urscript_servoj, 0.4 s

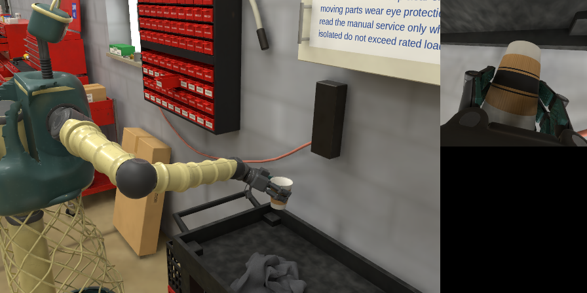R joints 141 90 22 111 21 46 -98, 730 -702 236, 78 -36 -50, 42 91 1, 79. Torso joints 780. Camera -282 -1775 981, 52 78 -36, 83 -56 0
servoj([2.4653, 1.5663, 0.3922, 1.9366, 0.3716, 0.7950, -1.7169])
rq_move(75)
set_torso([0.780])

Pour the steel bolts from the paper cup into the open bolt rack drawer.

servoj([2.5345, 1.5947, 0.4837, 2.1738, 0.4479, 1.0985, -1.7595])
rq_move(92)
